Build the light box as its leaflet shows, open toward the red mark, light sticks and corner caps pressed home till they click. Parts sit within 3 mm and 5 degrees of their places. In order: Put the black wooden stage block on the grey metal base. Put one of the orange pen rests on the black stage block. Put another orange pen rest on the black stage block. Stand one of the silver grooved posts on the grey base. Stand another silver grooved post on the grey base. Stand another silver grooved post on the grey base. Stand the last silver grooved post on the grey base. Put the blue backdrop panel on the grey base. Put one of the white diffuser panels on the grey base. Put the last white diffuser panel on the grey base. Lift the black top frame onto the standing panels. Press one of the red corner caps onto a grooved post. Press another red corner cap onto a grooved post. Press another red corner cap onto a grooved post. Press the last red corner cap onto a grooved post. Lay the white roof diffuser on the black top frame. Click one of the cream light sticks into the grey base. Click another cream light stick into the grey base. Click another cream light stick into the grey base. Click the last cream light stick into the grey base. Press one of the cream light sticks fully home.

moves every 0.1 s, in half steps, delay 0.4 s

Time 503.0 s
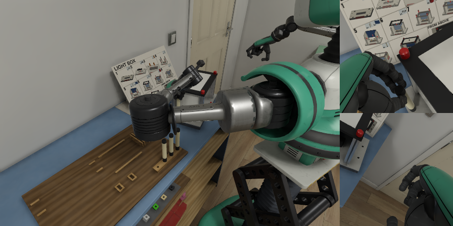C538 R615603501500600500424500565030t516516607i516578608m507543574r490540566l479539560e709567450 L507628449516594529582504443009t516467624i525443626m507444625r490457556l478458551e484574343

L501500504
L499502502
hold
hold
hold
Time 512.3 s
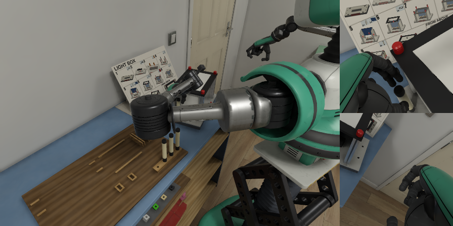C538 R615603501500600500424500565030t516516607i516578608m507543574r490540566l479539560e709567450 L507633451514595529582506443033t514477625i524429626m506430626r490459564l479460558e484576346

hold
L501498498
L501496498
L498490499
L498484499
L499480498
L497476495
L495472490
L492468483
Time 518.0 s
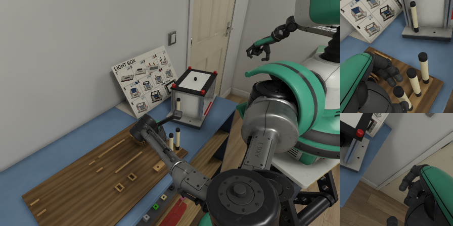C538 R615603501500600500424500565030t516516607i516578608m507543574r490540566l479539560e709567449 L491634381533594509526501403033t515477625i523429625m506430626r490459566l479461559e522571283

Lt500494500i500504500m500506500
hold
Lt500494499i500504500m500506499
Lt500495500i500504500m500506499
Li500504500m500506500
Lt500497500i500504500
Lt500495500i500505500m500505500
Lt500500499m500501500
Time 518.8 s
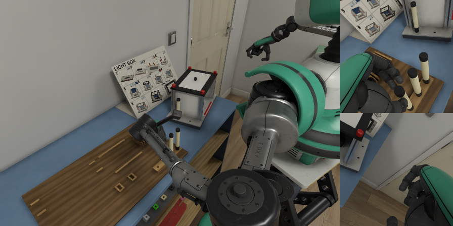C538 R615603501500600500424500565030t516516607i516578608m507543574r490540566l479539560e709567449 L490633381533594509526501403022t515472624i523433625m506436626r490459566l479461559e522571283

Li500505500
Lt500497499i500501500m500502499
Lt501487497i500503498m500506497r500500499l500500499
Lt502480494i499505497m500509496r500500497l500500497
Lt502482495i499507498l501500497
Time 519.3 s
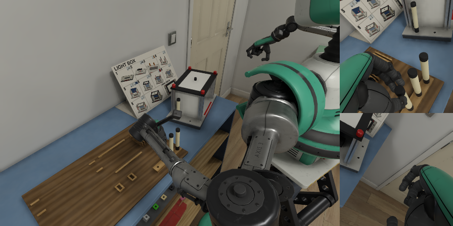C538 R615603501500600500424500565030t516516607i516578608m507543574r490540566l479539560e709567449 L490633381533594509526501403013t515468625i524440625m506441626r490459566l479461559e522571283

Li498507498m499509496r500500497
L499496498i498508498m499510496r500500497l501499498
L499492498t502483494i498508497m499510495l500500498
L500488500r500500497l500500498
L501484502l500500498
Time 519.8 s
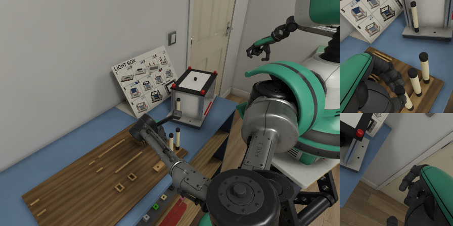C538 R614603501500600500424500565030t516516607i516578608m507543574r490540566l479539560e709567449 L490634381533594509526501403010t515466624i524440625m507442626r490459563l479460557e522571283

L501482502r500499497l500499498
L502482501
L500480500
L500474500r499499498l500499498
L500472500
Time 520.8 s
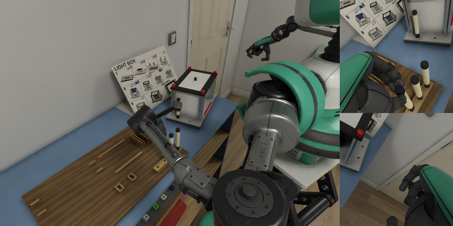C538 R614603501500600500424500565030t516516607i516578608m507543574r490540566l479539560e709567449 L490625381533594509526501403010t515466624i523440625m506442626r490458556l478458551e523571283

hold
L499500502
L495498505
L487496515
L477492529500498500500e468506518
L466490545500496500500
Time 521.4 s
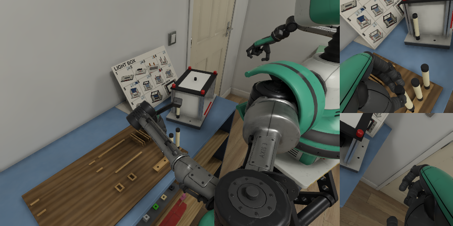C538 R614603501500600500424500565030t516516607i516578608m507543574r490540566l479539560e709567449 L490623381533594509526501403010t515466624i523440625m506442626r490458556l478458551e523571282

L463488558500494500500
L477490566500490500500i499509497m499511495r500499500
L494492571501486502500t502480493i499510496m499512494
L515496573501482502500t502478492i498511496m500513494
L531498573499478502500
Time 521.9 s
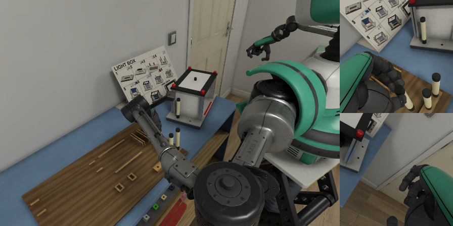C538 R615603501500600500424500565030t516516607i516578608m507543574r490540566l479539560e709566449 L485621389533594510527500404010t515466624i523440625m506442626r490458556l478458551e517571287

L539500576499476502500
L541502576501476502500e463502543
L548506572502476501500
L556508568502474501500
L566508560501472502500
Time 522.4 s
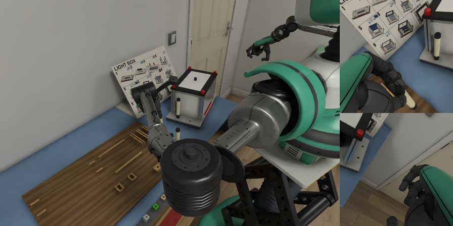C538 R615603501500600500424500565030t516516607i516578608m507543574r490540566l479539560e709566449 L487620408530594514542500409010t515466624i523441625m507442626r490457556l478458551e505568297

L573510550501472502500
L577510545502470501500
L575512544502470501500
L563510541502476501500e468506591
L550508535502480501500
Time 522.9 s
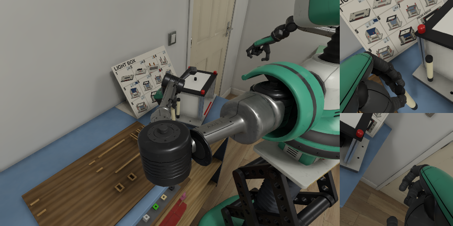C538 R614603501500600500424500565030t516516607i516578608m507543574r490540566l479539560e709567450 L501622426525595521562501421010t515466624i523441625m507442626r490457556l478458551e494569310

L534506528499488502500
L523508523498494499500
L514506523
L511508520500500500500
L508506517
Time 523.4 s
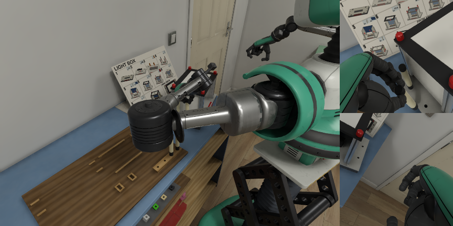C538 R614603501500600500424500565030t516516607i516578608m507543574r490540566l479539560e709567450 L518625437519594527577503437009t515466624i523441625m507442626r490457556l478458551e486571332

L505504512
L502502507
L501500502
L500500500
L500500500i499510497m498514493
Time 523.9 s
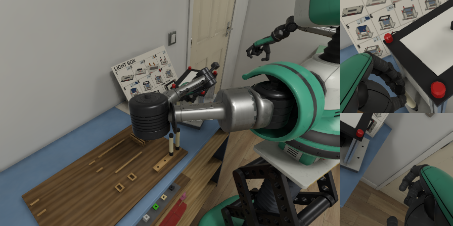C538 R614603501500600500424500565030t516516607i516578608m507543574r490540566l479539560e709567450 L521627443518595527578503438009t515466624i523441625m507442626r490457556l478458551e484572343

hold
hold
hold
L502500501499498502500t502482494i498508497m500511494
L504502501497494503500t502485496i498506498m500510495
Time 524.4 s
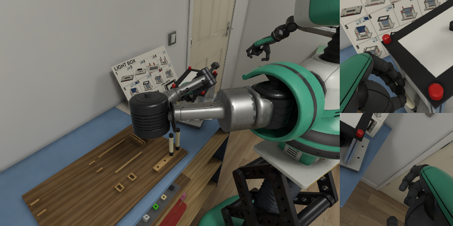C538 R615603501500600500424500565030t516516607i516578608m507543574r490540566l479539560e709567450 L521627443518595527578503438009t515466624i524441625m506442626r490457556l478458551e484573344

L506502500497492503500t502485495
L506502500495492503500
L506504500495492503500
L506504502495492505500
L506504502495494505500
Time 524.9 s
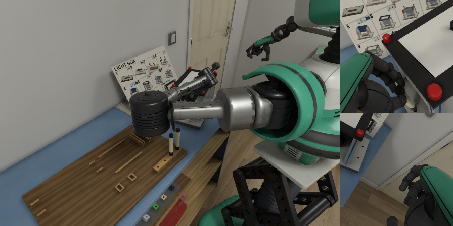C538 R615603501500600500424500565030t516516607i516578608m507543574r490540566l479539560e709567450 L522628443516595526580503440010t515466625i524441625m506443626r490457556l478458551e484573346

L504502501497496503500
L502502501499496502500
hold
hold
hold
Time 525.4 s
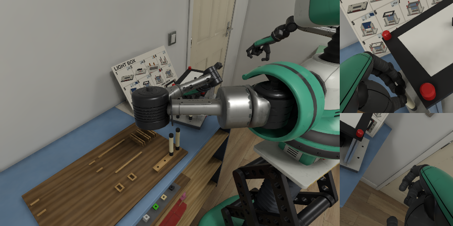C538 R615603501500600500424500565030t516516607i516578608m507543574r490540566l479539560e709567450 L523629444511597523584503445010t516466624i524441625m506443626r490457556l478458551e484573352

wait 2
L501500502
hold
L501500502
hold
L499500502
L500500500
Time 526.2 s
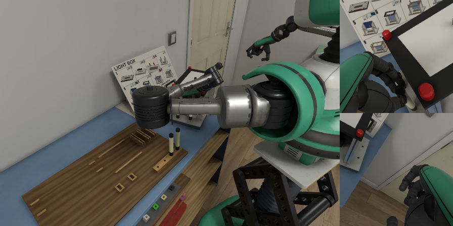C538 R615603501500600500424500565030t516516607i516578608m507543574r490540566l479539560e709567450 L523629444510597523584504446010t516466624i524441625m506443626r490457556l478458551e485574354

Lt500485495i498507497
hold
hold
L500500500
hold
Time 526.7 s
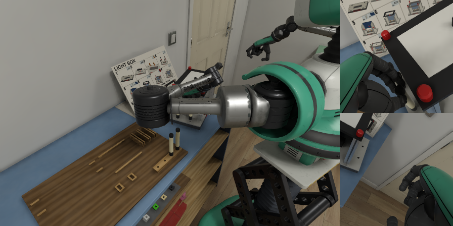C538 R615603501500600500424500565030t516516607i516578608m507543574r490540566l479539560e709567450 L523629444510597523584504446010t516466624i524441625m506443626r490457556l478458551e485574354

L500502500
L500504500
hold
L501504498t501483494i499508497
Lt501481493i499509497m499511494
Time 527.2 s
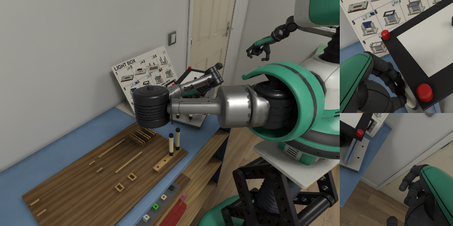C538 R615603501500600500424500565030t516516607i516578608m507543574r490540566l479539560e709567450 L523629444510597523584504446010t515466624i523441625m506443626r490457556l478458551e485574354

Lt501479492m499512493
L500504500i498510497
Lm500513493
hold
hold
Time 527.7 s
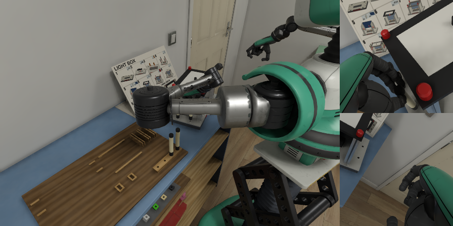C538 R615603501500600500424500565030t516516607i516578608m507543574r490540566l479539560e709567450 L523630444510597524584504446009t515466624i524441625m505443625r490457556l478458551e485574354

hold
L500502500
L500500500
L498498499
L499496498
L499496496t501486495i499507497m500510495
hold
L501498498
L501498498
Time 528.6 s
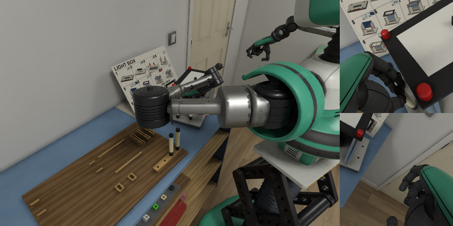C538 R615603501500600500424500565030t516516607i516578608m507543574r490540566l479539560e709567450 L523630444510597523584504446009t515466624i523441625m505443625r490457556l478458551e485574354

hold
hold
hold
L501500498
L501502498
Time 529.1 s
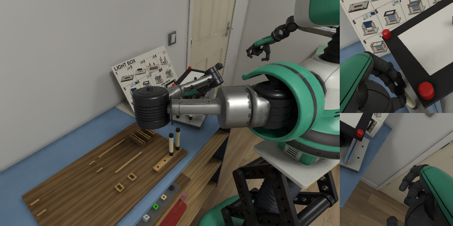C538 R615603501500600500424500565030t516516607i516578608m507543574r490540566l479539560e709567450 L523629443510597523584504446009t515466624i524441625m505443625r490457556l478458551e485574353

hold
L500504500
L500504500
L500504500
hold
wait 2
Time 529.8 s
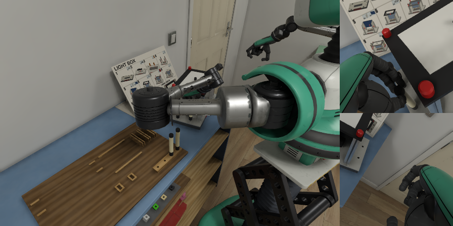C538 R615603501500600500424500565030t516516607i516578608m507543574r490540566l479539560e709567450 L523630443510597523584504446009t515466624i524441625m505443625r490457556l478458551e485574353

hold
hold
L500502500
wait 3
L500502500
L500504500
L499506502
L499508502t501483494i498508497
L500510500t501480494i498509497m500511495
L500508500t502478492i498510496m500512494
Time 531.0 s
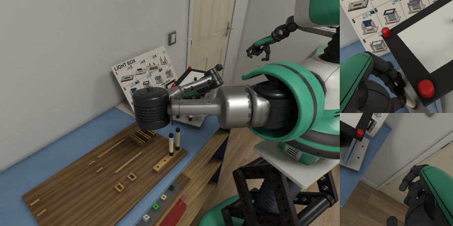C538 R615603501500600500424500565030t516516607i516578608m507543574r490540566l479539560e709567450 L523631443510597523584504446010t515466624i524441625m505443625r490457556l478458551e485574353

L500510500
L500510500
L500512500
L502514501
L502514501
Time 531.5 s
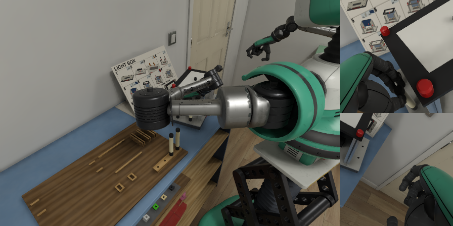C538 R615603501500600500424500565030t516516607i516578608m507543574r490540566l479539560e709567450 L523632444510597524584504446009t515466624i523441625m506443625r490457556l478458551e485575354

L500512500
hold
hold
hold
L500510500
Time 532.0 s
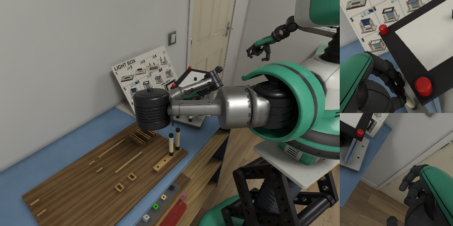C538 R615603500500600500424500565030t516516607i516578608m507543574r490540566l479539560e709567450 L523633444510597524584504446009t515466624i524441625m506443625r490457556l478458551e485576354

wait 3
L500512500
hold
hold
L500510500
L500508500
L500506500
L500502500
L500500500
L500498500
L500496500
L500494500t501483494i498509497m500511494
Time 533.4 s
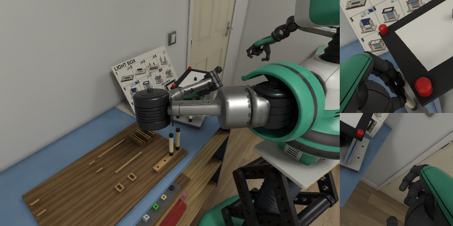C538 R615603500500600500424500565030t516516607i516578608m507543574r490540566l479539560e709567450 L523633444510597524584504446009t515466624i524441625m506443625r490457556l478458551e485576354

Lt500486496i498508498m500509496
Lt500484495i498509497m499510495
L500496500t501481493i498510496m499511494
Lt502478492i498511496m499512494
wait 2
L501498498
L501500498
L501502498
hold
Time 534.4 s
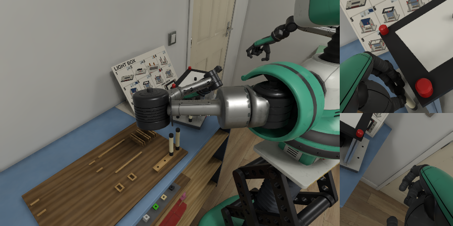C538 R614603501500600500424500565030t516516607i516578608m507543574r490540566l479539560e709567450 L523633444510597523584504446009t514466624i523441625m506443625r490457556l478458551e485575354

L501504498
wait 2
Lt501489497i499505498m500506497
Lt500501500i500501500m500501500
Li500499500m500499500
Lt500501500i500498500m500498500
Lt500501500i500498500m500497500
Lt500502500i500497500m500497500
Lt500508500i500492500m500490500r500500503l500501503
Lt500508500i500492500m500490500r500501504
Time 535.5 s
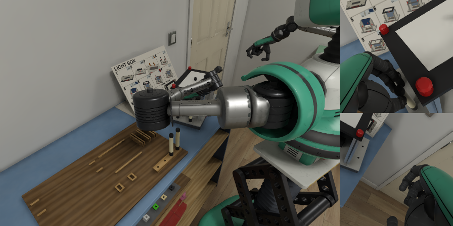C538 R615603501500600500424500565030t516516607i516578608m507543574r490540566l479539560e709567450 L523633444510597524584504446013t514468625i523439625m506442625r490457556l478458551e485576354

Lt501506500r500502507l501502506
hold
Li501500500m501499500r500499503l500500503
Lr500500502l500500502
Lr500500502l500500502
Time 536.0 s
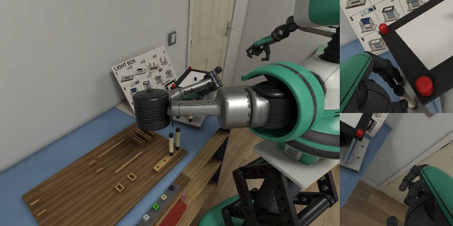C538 R615603501500600500424500565030t516516607i516578608m507543574r490540566l479539560e709567450 L523633444510597523584504446030t514476625i523431625m506431625r490458559l478459554e485576354

hold
Lr500501501
Lr500501501
hold
Rt500500501i500500502
Rt502496508i500506510m499501511
Rt503487515i502517516m498514535
Rt498478514i504523512m499537546
Rt498478507i507518505m501557535
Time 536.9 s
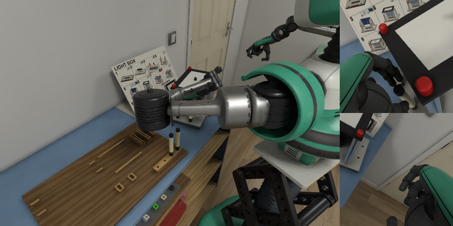C538 R615603501500600500424500565030t516516607i516578608m507543574r490540566l479539560e709567450 L523633444510597523584504446032t515477625i524430625m507429625r490460566l479461559e485576354

Rm502547514
Rt500495500i504503500m501527502
Rt499497500
hold
hold
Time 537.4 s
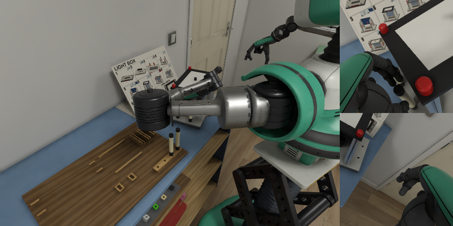C538 R615603501500600500424500565091t516492624i521605624m506590626r490540566l479539560e709567450 L523633444510597523584504446032t515477625i524430625m507429625r490460566l479461559e485576354

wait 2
R498498499
R491498495 L500496500
R474494482500498500500 L500490500
R452490470500496500500 L499484498
R434486460500494500500 L497478495
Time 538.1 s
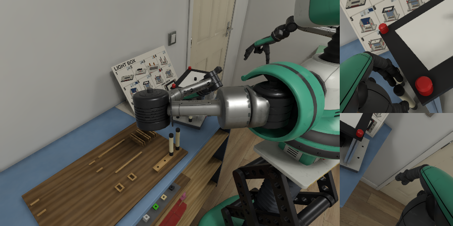C538 R615603501500600500424500565096t515488623i524605625m506606626r490540566l479539560e709567450 L523633444510597523584504446032t515477625i524430625m507429625r490460566l479461559e485576354

R425486456500494500500 L495474495
R422486453500494500500 L492470491e498482485
R423486451500492500500t500503501i500499500m500497499 L487468488
R426488448498492501500e443484538 L481464480
R429492444495492503500t500507502i500498501m500498500 L472462473
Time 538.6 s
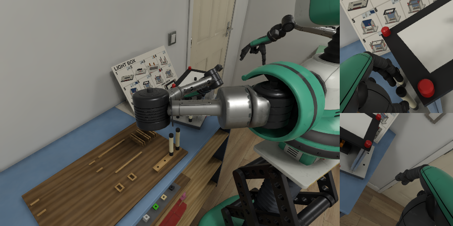C538 R605601495500600500422500563096t515488623i524605625m506606626r490540566l479539560e705567455 L523630443510597523584504446032t515477625i524430625m507429625r490460566l479461559e485575353

R432494439495492503500t500505501i500498499m500495500 L462458466498502499500
R435502436493490504500t500506500i500496499m500494500 L453458462496502501500
R437504436492490506500t500505500i500497499 L442464454495504503500
R437504438492490506500t500505500i500496500m500494500 L434474448492504506500
R437504438493492504500t500505500i500494500m500494500e440494520 L429478444490506505500
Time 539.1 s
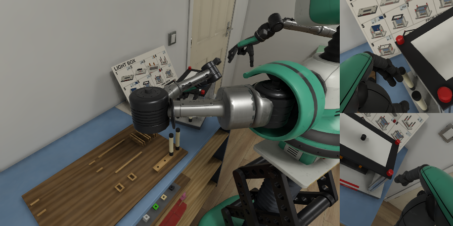C538 R585598482499600498418500557096t515491624i524600626m506604625r490540566l479539560e690564465 L519621439510597523584504446032t515477625i524430625m507429625r490460566l479461559e484570345

R437504436493492504500t500507500i500492500m500493500 L425480441488506505500e529498419
R438504434493490504500i500495500m500495500 L423480441488506507500
R436502434492490506500t500507500i500493500m500493500 L423476441490506507500
R436508434493492504500t500510500m500489500 L426484439488506505500
R436504434493492504500t500507500i500493500m500488500 L426482439488506507500
